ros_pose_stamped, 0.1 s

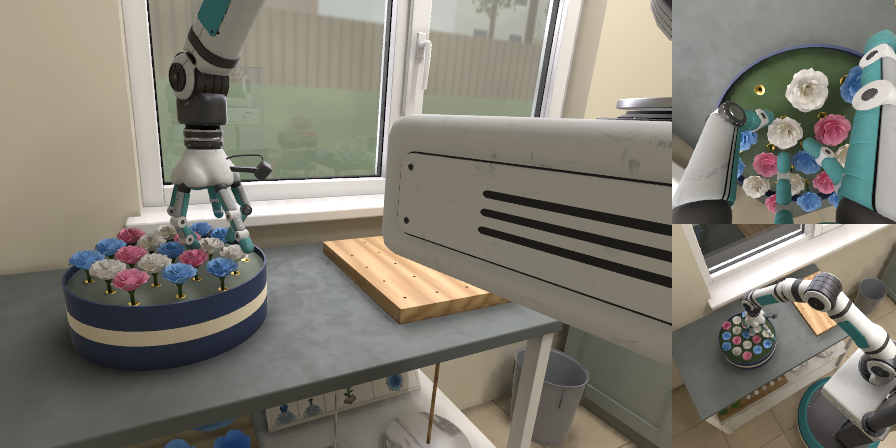R 634 150 136, 0 0 -100, 19 98 0, 50, tips 0 -33 146, 112 -36 130, 19 27 146, -19 26 146, -109 -35 132. Base. Camera 8 370 347, 76 -59 -28, -61 -79 3
pose: {position: {x: 0.6337, y: 0.1499, z: 0.1364}, orientation: {x: 0.097, y: 0.995, z: -0.002, w: 0.000}}
gripper: {position: 0.0500}
thumb: {thumb_x: 0.0000, thumb_y: -0.0330, thumb_z: 0.1461}
index: {index_x: 0.1117, index_y: -0.0364, index_z: 0.1301}
middle: {middle_x: 0.0193, middle_y: 0.0271, middle_z: 0.1462}
ring: {ring_x: -0.0194, ring_y: 0.0264, ring_z: 0.1463}
little: {little_x: -0.1093, little_y: -0.0354, little_z: 0.1325}
base: {forward: 0.0000, left: 0.0000, turn_left: 0.000}

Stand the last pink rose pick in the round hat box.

pose: {position: {x: 0.6327, y: 0.1508, z: 0.1520}, orientation: {x: 0.097, y: 0.995, z: -0.002, w: 0.000}}
gripper: {position: 0.0502}
thumb: {thumb_x: 0.0000, thumb_y: -0.0325, thumb_z: 0.1461}
index: {index_x: 0.1124, index_y: -0.0365, index_z: 0.1294}
middle: {middle_x: 0.0188, middle_y: 0.0263, middle_z: 0.1461}
ring: {ring_x: -0.0189, ring_y: 0.0258, ring_z: 0.1463}
little: {little_x: -0.1113, little_y: -0.0364, little_z: 0.1305}
